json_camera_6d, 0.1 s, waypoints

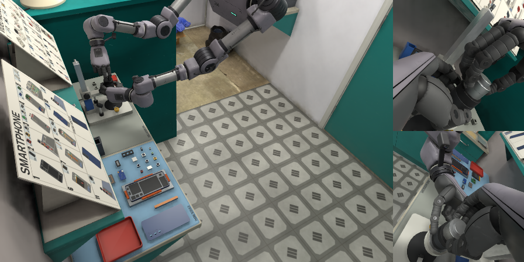R -420 -259 1311, -6 68 73, 33 70 -63, 31, tips 15 23 124, 23 70 125, 5 69 125, -11 40 66, -27 38 59. L -420 -225 1339, -48 -49 73, 88 -30 37, 37, tips 15 -21 124, 23 -74 125, 5 -73 125, -12 -43 56, -28 -40 51. Base. Camera 1857, 5 -68 -73
{"right": {"position": [-0.420, -0.259, 1.311], "rotation": [0.943, -0.196, 0.268, 0.325, 0.702, -0.633], "gripper": 0.031, "thumb": [0.015, 0.023, 0.124], "index": [0.023, 0.070, 0.125], "middle": [0.005, 0.069, 0.125], "ring": [-0.011, 0.040, 0.066], "little": [-0.027, 0.038, 0.059]}, "left": {"position": [-0.420, -0.225, 1.339], "rotation": [-0.039, -0.818, -0.574, 0.876, -0.304, 0.375], "gripper": 0.037, "thumb": [0.015, -0.021, 0.124], "index": [0.023, -0.074, 0.125], "middle": [0.005, -0.073, 0.125], "ring": [-0.012, -0.043, 0.056], "little": [-0.028, -0.040, 0.051]}, "base": [0.000, 0.000, 0.000]}

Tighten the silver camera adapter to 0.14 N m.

{"right": {"position": [-0.419, -0.259, 1.312], "rotation": [0.996, 0.095, -0.001, -0.069, 0.718, -0.693], "gripper": 0.015, "thumb": [0.016, 0.037, 0.122], "index": [0.023, 0.064, 0.124], "middle": [0.005, 0.064, 0.124], "ring": [-0.011, 0.040, 0.064], "little": [-0.027, 0.038, 0.056]}, "left": {"position": [-0.419, -0.224, 1.339], "rotation": [-0.047, -0.823, -0.567, 0.879, -0.304, 0.368], "gripper": 0.024, "thumb": [0.017, -0.051, 0.115], "index": [0.023, -0.061, 0.123], "middle": [0.005, -0.057, 0.120], "ring": [-0.012, -0.043, 0.056], "little": [-0.027, -0.039, 0.051]}, "base": [0.000, 0.000, 0.000]}
